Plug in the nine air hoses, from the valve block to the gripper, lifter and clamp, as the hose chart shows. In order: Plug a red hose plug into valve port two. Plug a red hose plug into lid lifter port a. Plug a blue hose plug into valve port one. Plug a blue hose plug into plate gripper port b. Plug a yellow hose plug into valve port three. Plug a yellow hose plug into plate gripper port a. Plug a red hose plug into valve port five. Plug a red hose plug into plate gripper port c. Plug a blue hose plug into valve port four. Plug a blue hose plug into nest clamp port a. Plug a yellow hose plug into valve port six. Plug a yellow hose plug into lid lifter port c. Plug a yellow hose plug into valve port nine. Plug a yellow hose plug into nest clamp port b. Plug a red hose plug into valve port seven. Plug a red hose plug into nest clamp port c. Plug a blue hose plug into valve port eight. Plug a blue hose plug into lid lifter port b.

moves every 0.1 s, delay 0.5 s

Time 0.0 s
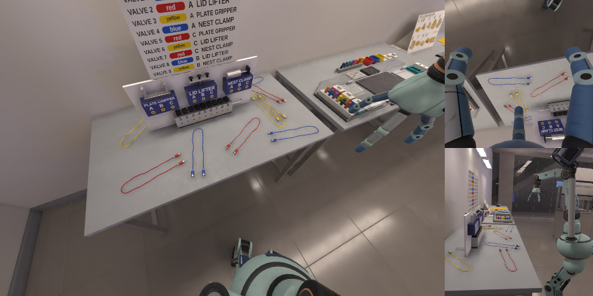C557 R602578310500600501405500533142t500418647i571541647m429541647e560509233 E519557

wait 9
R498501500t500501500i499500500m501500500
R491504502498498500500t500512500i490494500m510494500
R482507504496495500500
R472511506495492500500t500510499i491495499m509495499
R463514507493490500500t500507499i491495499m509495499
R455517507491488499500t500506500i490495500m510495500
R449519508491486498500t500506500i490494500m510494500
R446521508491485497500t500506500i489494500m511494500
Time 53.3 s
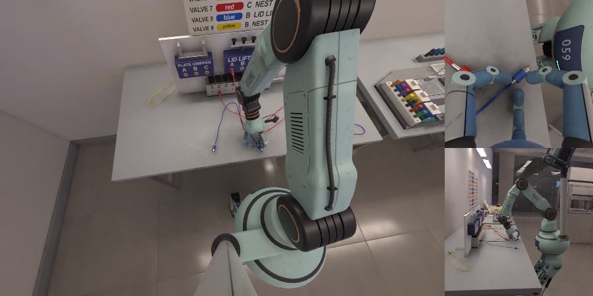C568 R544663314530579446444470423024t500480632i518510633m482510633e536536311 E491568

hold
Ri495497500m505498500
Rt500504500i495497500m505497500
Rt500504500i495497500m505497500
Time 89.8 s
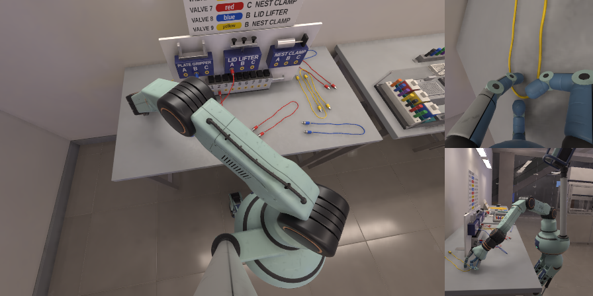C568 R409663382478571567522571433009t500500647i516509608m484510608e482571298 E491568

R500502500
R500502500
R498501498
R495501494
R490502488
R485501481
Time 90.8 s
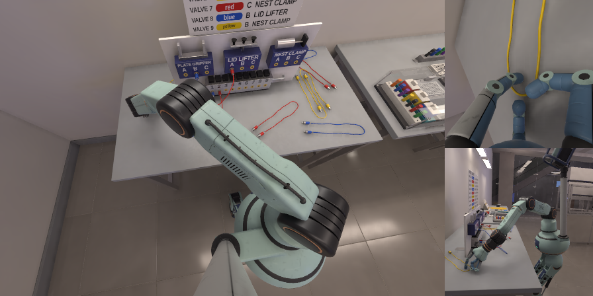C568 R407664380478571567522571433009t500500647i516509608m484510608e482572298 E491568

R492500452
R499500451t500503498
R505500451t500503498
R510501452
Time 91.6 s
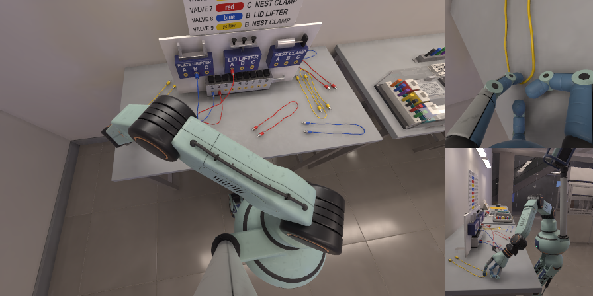C568 R395664347478570567522571433010t500499647i516509608m484510608e473568282 E491568

R515501461
R512501467
R509501475
R507501481
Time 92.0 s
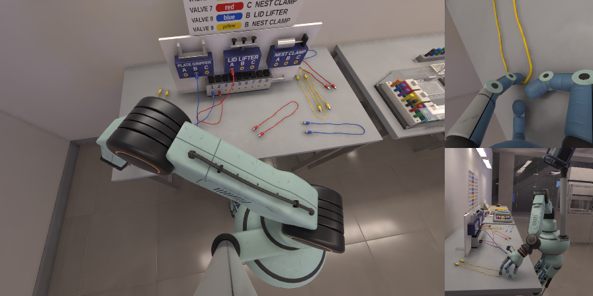C568 R401664326478570567522571433009t500500646i516509608m484510608e473558273 E491568

R504501489
hold
R500501500
hold
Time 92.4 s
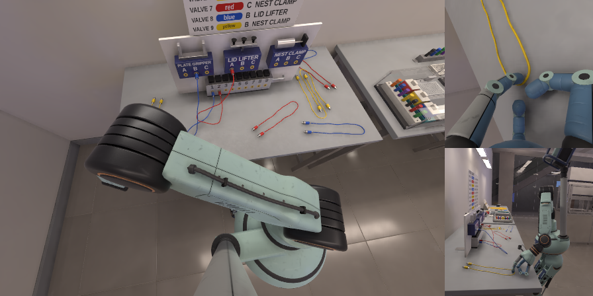C568 R406664310478570567522571433009t500500647i516509608m484510608e474552265 E491568

hold
R500495500
R500488501
R499479501t500500501
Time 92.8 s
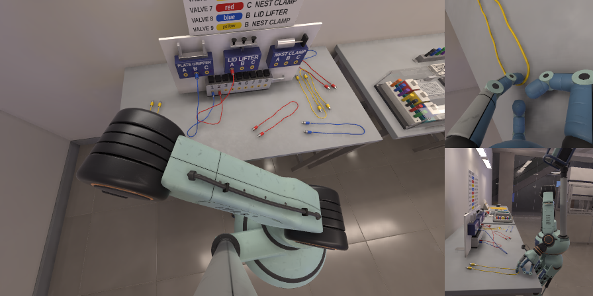C568 R408664306478571567522571433009t500500647i516509608m484510608e474550262 E491568

R499472501t500498501
R500468501
R500468501
R500474500
R500480500
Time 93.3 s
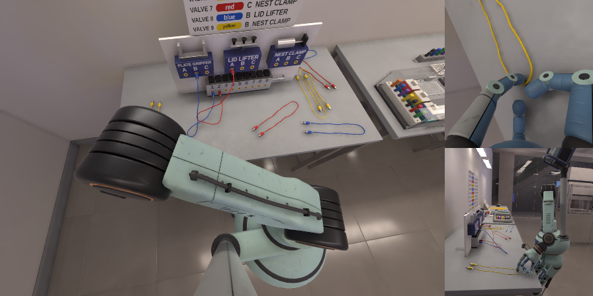C568 R408662306478571567522571433011t500502646i516509608m484510608e475548262 E491568

R500489500
hold
hold
hold
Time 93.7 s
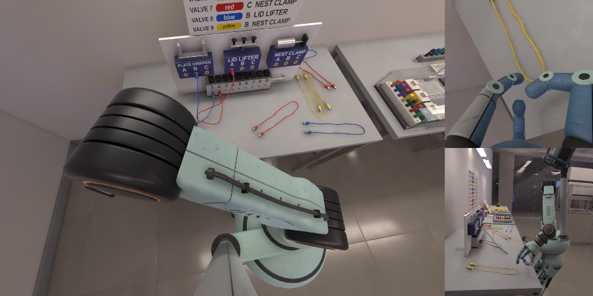C568 R408649306478571567522571433009t500500647i516509608m484510608e480540261 E491568

Rt500496502i501501504m499500504
Rt500476507i509505521m491505521
Rt500453508i529517537m471517537
Rt500435501i543525533m457525533
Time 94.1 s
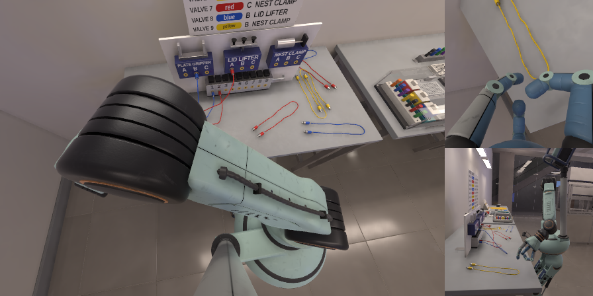C568 R408643306478571567522570432009t500500647i516509608m484510608e483537261 E491568

Rt500444495i545526517m455526517
Rt500463492
Rt500483494i514508498m486508498
hold
hold
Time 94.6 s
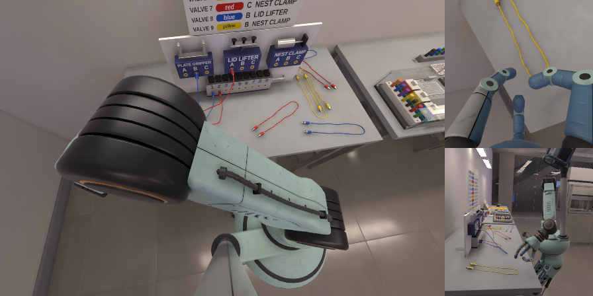C568 R408643306478571567522570433038t500477654i525515630m475514630e483537261 E491568

R500500510500503500500t500511500i490494500m510494500
R501500522499505499500t500514500m511494500
R503500533499507498500i490494500m510494500
R505499541498509498500t500507499i491495499m509495499
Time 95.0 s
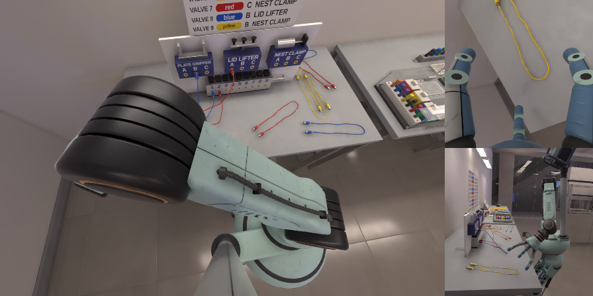C568 R408643306478571567522570433142t500420648i569540647m431540647e483537261 E491568

R506499549497510499500t500504500i491494500m510494500
R506500556497511499500t500505500i490494500m510494500
R506500559497512500500t500506500i489494500m511494500
R507500559497511500500t500507500i490494500m511494500
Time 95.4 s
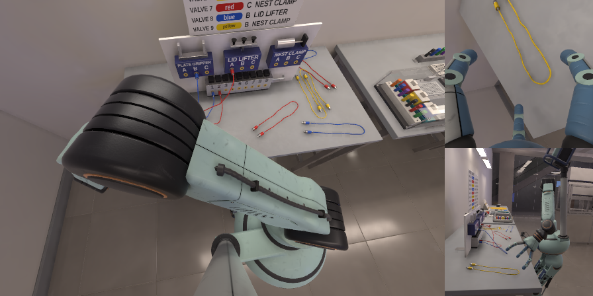C568 R408643310482571567520570431128t500428647i562536647m438536647e482538263 E491568

R506502554497509501500t500508500i490494500m510494500
R505506545497507502500t500508500i490494496m510494495
R504511535498505502500t500509500i490494492m510494491
R503514527500503501500t500509500i488493487m512493487
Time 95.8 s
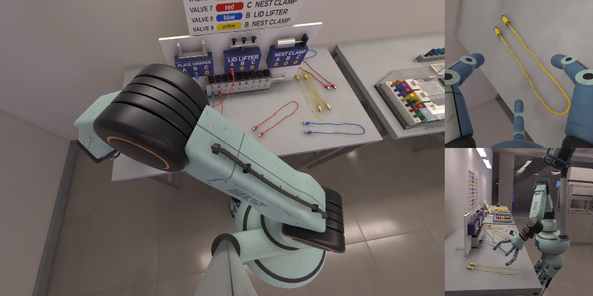C568 R411643331493575566511567426106t500436647i552530647m449530647e482543273 E491568

R502513518500502500500t500510498i490494490m510494491
R502510511t500512492i490495493m510494494
R501506505t500512489i491495498m509495498
R500501501t500512488i495497499m505497499
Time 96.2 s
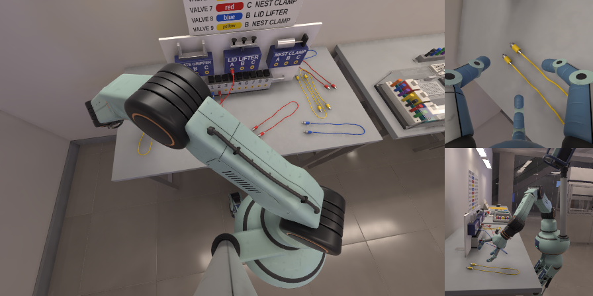C568 R414644354502578562499562422081t500445647i539522646m461522646e482552284 E491568

Rt500510493i496497500m505497500
R500500500500500501500t500508497i496498500
Rt500506499
Rt500505500i498499500
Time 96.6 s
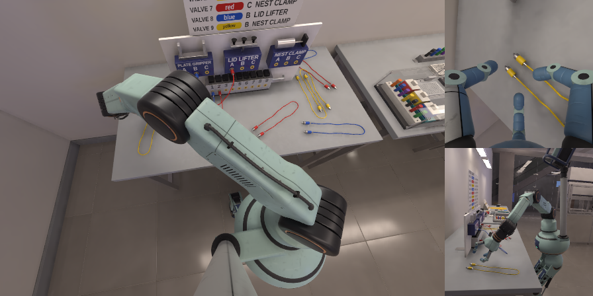C568 R415650363504579561496561421051t500458644i526515633m475514633e481559289 E491568

Rt500505500
R500501501t500503499i498499499m502499499
R501509506t500503500i499500500m501500500
R502517512t500503499i496498498m504498498
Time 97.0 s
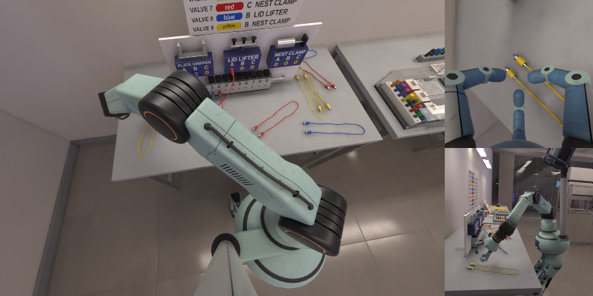C568 R415650364503579562496562421032t500472633i519511633m481511633e481560289 E491568

R502522515500500499500t500499500i501500500m499500500
R502521515t500501500
R502517510m498501501
R501513506
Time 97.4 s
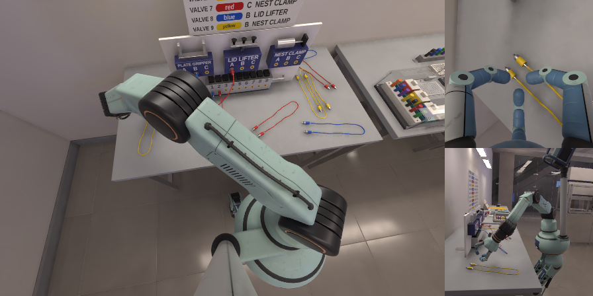C568 R415650364503579562495562421025t500478633i517510633m483510633e481560289 E491568

R500508504
R500506502
hold
hold
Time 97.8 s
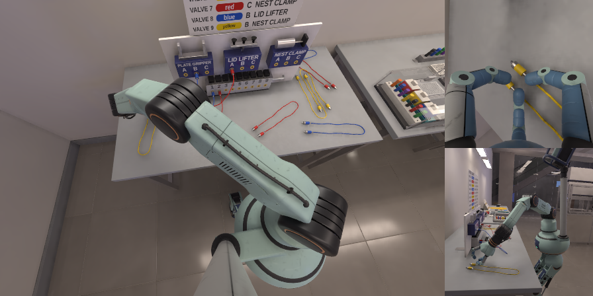C568 R416659370504579561496561421023t500479632i516509632m484509632e480568293 E491568

hold
hold
hold
R500501500500501500500
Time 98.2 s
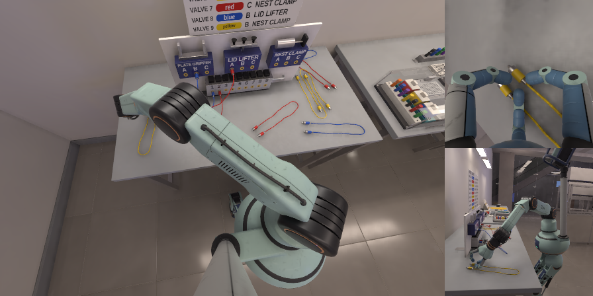C568 R417663372504579562496562421024t500480632i517510632m483510632e479571294 E491568

R501502500
R501504500
R501507500
R500508500
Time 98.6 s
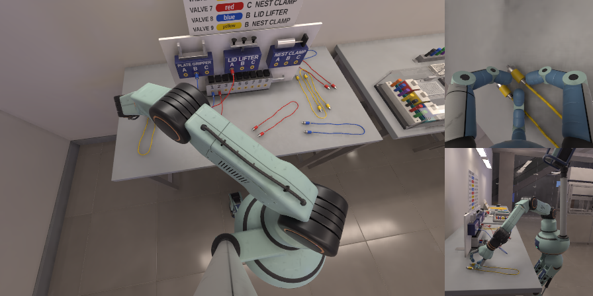C568 R417663372504579562496562421024t500480632i517510632m483510632e479571294 E491568

R500506500500500500500
Rt500505500i496499501m504500501
R501504501m504500501
Rt500505500m504500501
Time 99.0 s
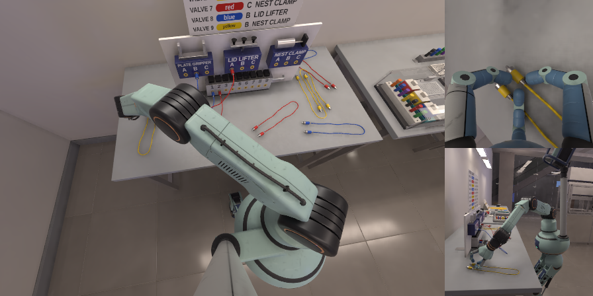C568 R417664372504579562495562421024t500480632i517510632m483510632e479572294 E491568

R501503502t500504500i495499500m505499500
Rt500499500i495499500m505499500
Ri495498500m505498500
Ri495498500m505498500
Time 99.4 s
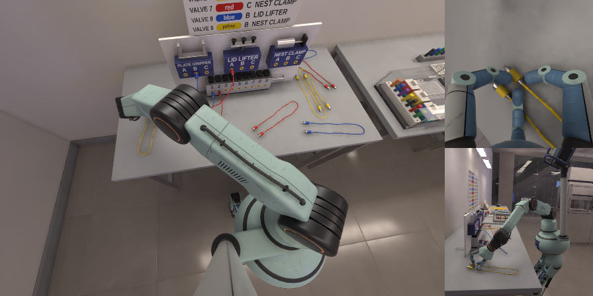C568 R416665372503579561495561421022t500481632i517508632m483507632e479572294 E491568

Ri495498500m500501500
Rt500502499i497500498m502500498
R500503501t500504498i496499496m504499496
hold
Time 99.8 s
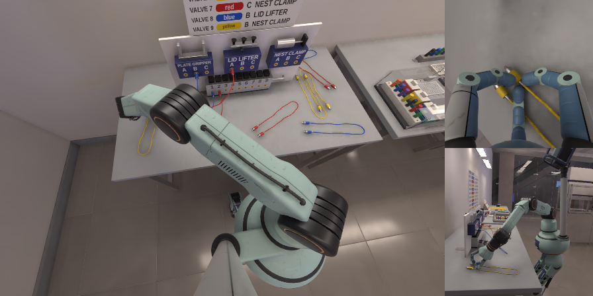C568 R417665372504579562495562421011t500486632i512506633m488506633e479572294 E491568

R500503500
Rt500502500m504498498
hold
hold
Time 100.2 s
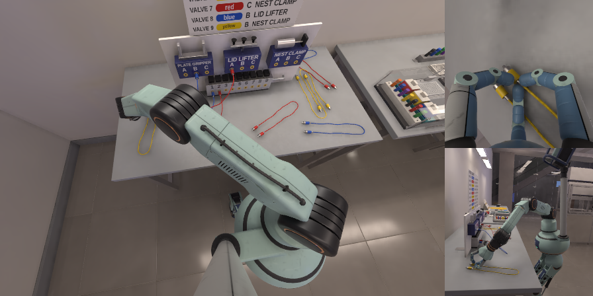C568 R417665372504579562495562421009t500484632i509504633m490504632e479572294 E491568

R500497500i496499497
R500494500t500502500i495499497m505498497
R500490500t500504498i494498496m506497496
R501486500t500504498i493497495m507497495
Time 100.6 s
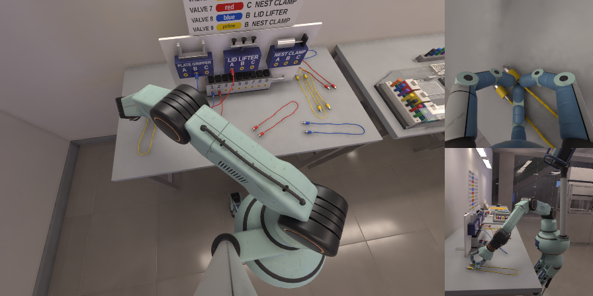C568 R417665372504579562495562422007t500485631i509504632m491504632e479572294 E491568

R506483497501499498500t500504498i492497495m508497495
R513483494502498496500i492496495m509497495
R523485489503497494500t500503499i491497494m510497494
R532488485504496491500t500503499i490496494m511497493
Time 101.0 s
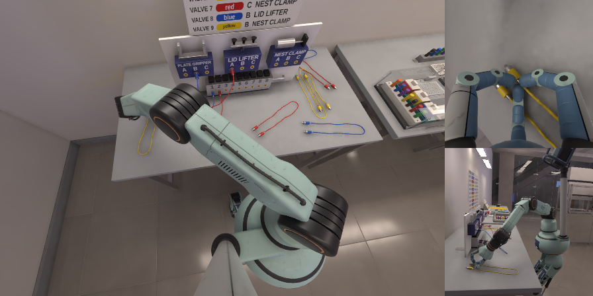C568 R417664372504579562495562421007t500486631i509504632m491504632e479571294 E491568

R542493481505494489500t500504499i489496493m511497493
R551497478506492489500t500504498i488496492m512496492
R555498481506492490500t500505498i487495491m513496491
R558498485505492491500t500505497i486495490m514495490
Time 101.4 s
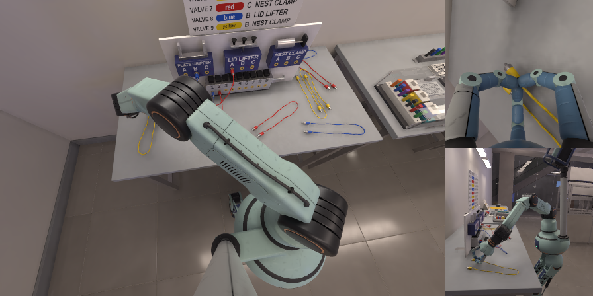C568 R420657370505578563498563422003t500490629i509503631m491502632e481564293 E491568

R559498489503493493500
R561498492502494494500t500505497i486494490
R561499493501495496500
R560499495501496498500m515495489
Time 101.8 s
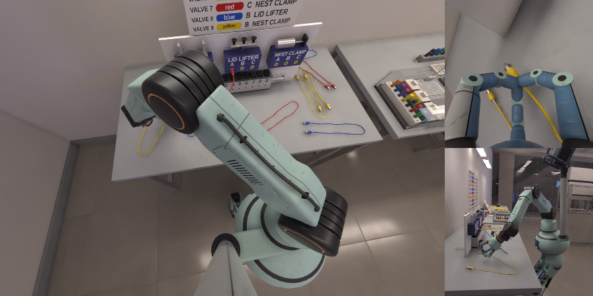C568 R438654363509571569515568428002t500491630i509502632m491502632e488549289 E491568

R560498498500497500500
R561498501499498502500
R559499508499501503500
R555501515500503504500
